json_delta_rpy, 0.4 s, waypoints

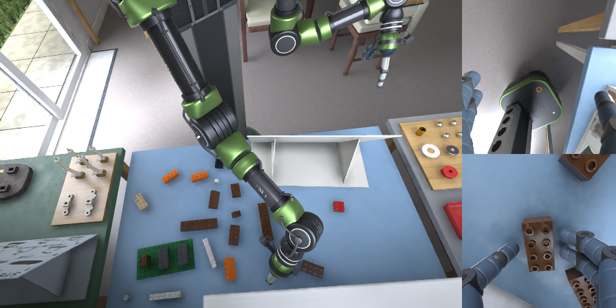R 606 -267 22, 1 0 -100, -18 98 0, 46, tips 0 -32 146, 12 31 147, -12 31 146. L 328 441 177, 0 0 -100, 82 -58 0, 126, tips 0 75 145, 12 -74 147, -12 -74 147. Base. Camera 634 -374 863, -46 24 -86, 60 79 -10

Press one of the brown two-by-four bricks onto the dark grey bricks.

{"right": {"position": {"x": -0.1, "y": 0.0, "z": -0.1}, "grip": 0.25, "thumb": {"thumb_x": 0.0, "thumb_y": 7.5, "thumb_z": 0.0}, "index": {"index_x": 0.0, "index_y": -8.8, "index_z": 0.0}, "middle": {"middle_x": 0.0, "middle_y": -7.2, "middle_z": 0.0}}, "left": {"position": {"x": 0.0, "y": -0.2, "z": 0.1}}}
